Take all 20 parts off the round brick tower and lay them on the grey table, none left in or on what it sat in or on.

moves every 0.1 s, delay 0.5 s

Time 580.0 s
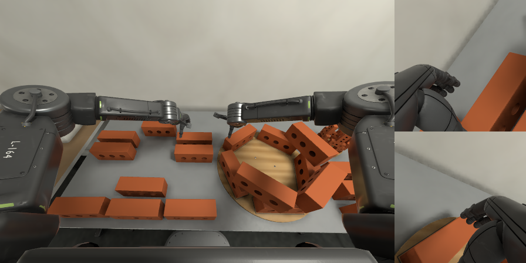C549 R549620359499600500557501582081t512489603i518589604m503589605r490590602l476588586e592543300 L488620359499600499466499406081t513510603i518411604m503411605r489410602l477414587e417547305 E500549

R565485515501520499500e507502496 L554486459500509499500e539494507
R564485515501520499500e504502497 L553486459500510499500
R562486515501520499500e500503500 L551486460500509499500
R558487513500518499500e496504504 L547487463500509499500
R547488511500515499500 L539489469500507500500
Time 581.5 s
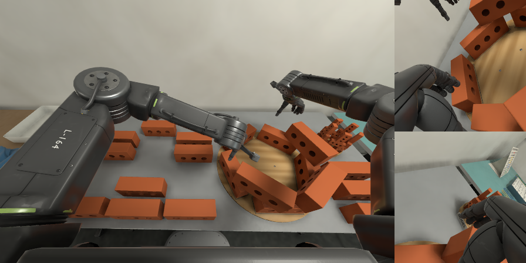C549 R611607374500600500596500529081t512489603i518589604m503589605r490590602l476588586e601543293 L539607321500600500440500420081t513510603i518411604m503411605r489410602l477414587e452541311 E500549

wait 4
B493494499
B482485498
B471475497
B462468496
B457464495
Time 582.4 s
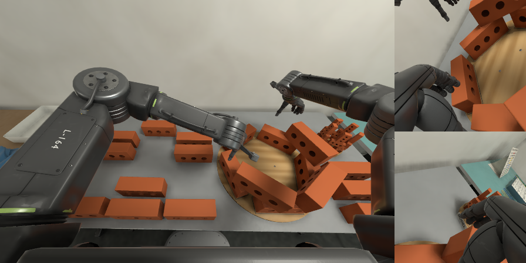C549 R611606374500600500596500529081t512489603i518589604m503589605r490590602l476588586e602543293 L539607321500600500439500421081t513510603i518411604m503411605r489410602l477414587e452541311 E500549

B457464495
B462468495
B470475496
B482484498
hold
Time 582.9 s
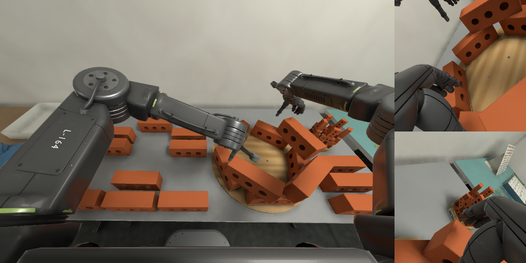C549 R611606373500600500596500529081t512489603i518589604m503589605r490590602l476588586e603543292 L539607320500600500439500421081t513510603i518411604m503411605r489410602l477414587e453541310 E500549

hold
hold
hold
hold
R501498496
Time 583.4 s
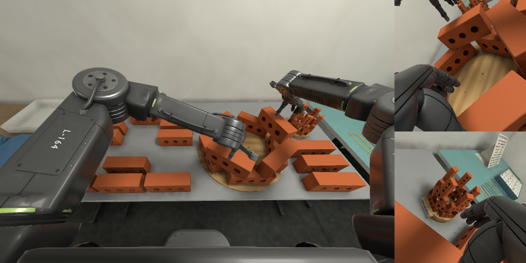C548 R610606375500600501596500529081t512489603i518589604m503589605r490590602l476588586e600543295 L538607322500600500439500421081t513510603i518411604m503411605r489410602l477414587e450541313 E500549

hold
hold
R492506505500499500500 L493508501500499500500
R488514508500498500500 L491517501500498500500
R489526507500497500500 L491527501
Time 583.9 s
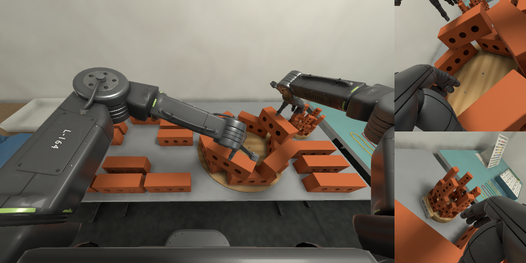C549 R611606373500600500596500529081t512489603i518589604m503589605r490590602l476588586e602543293 L539607321500600500439500421081t513510603i518411604m503411605r489410602l477414587e452541311 E500549

R493533504t500508502i500498501m500497500r500497500l500498501 L494532501t500498501i500506501m500503500r500503500l499503502
R497532501t500514502i500492501m500492500r500491500l500494503 L497530500500499500500t500492501i500512501m500508500r500508500l500508504
R498526499t500517501i500489501m500489500r500488500l500491504 L499523498t499489501i500515501m500512500r500511500l500511504e504515501
R499515498i500489500m500489500r500488500 L499514498t499488500i500512500m500512500r500511500l500511503e503507500
R498507498t500510500m500488500r500488500l501495503 L499507499t499488500i500512500m500512500r500511500l500510501
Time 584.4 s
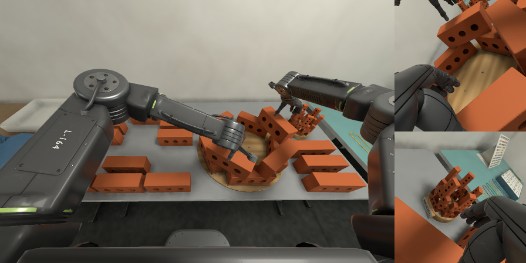C549 R609608375500600500595500530081t512489603i518589604m503589605r490590602l476588586e600544295 L538609321500600500440500420081t513510603i518411604m503411605r489410602l477414587e451543311 E500549

R499503498t500512500i500493499m500488500r500488500l501492502 L499504499t500488500i500498500m500512500r500511500l500511500
R499501499t500501500i500502500r500496500l500488502 L499502499t500499500m500512500r500511500l500501500
R499500499t501518498i500493500m500498499r500499500l500495501 L499501499t500490500i500504500m500501500r500506500l500501500
R499499499t503536492i500485500m500495499r500497500 L499499499t501472497i499515499m501503499r500502500
R499494499t504549484i500477497m500491498r500495500l500502500 L499494498t502455490i499524497m501507498r500504499l500503501
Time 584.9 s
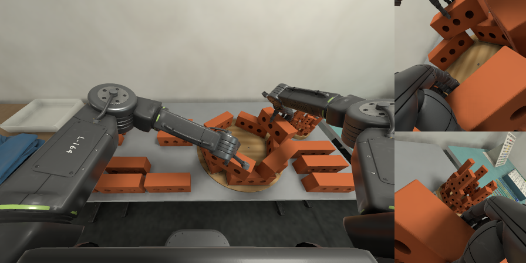C549 R608621376500600500595500531060t512505605i517577606m503579605r490579602l476580589e597551297 L537621321500600500441500419064t513500605i518425605m503422605r489421602l477425591e452551311 E500549

R498487499500499500500t504545485l500497501 L499488499t503453487i499523496m501511497
R495476498500497500500t503544485i499475497m501487498l501495501 L496479500500499500500i500524496m500513498r501506499l500504501
R488469496500494499500t502543485m501486498 L491472502500497500500l501503500
R474469493500491499500l501496501 L478470507501495500500i500525496l501502500
R459474490500489500500t500543485e503481496 L465474513500494500500t501455486e467481497
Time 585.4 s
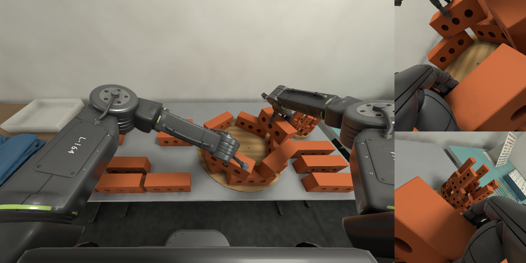C549 R608622376500600500595500532055t513507604i518574605m503574605r489574602l477574591e597552297 L537622322500600500441500419056t513497604i518429605m503428606r489430603l477430591e452551312 E500549

R446483489500487500500e498483498 L453482519500493500500e457486496
R441491488500487500500 L446490521500493500500e453490493
R441497488499487500500t499543485l501498500 L447496521500493500500e454495492
R445499488499488500500e486488508 L451499519500494500500t500456486m501513497l500503500e458496490
R455500490499490501500e486490508 L461500515500495500500
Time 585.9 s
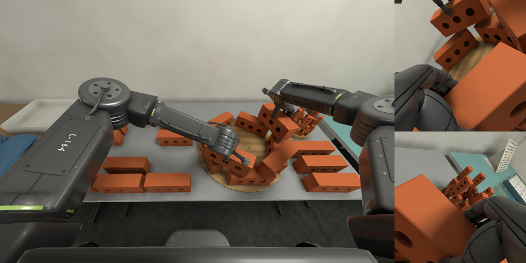C549 R603612375500600500592499539053t515509605i517575605m503575605r489574602l477573592e600545295 L532613323500600500444500417054t514494605i518428605m503428605r489429602l477430592e445544311 E500549

R467499492500492501500e488492507 L470500510
R481499495t499543485i501475497r501494500l502496501 L483499505500498500500
R491499497 L492499502t499456486l501504501
hold
hold
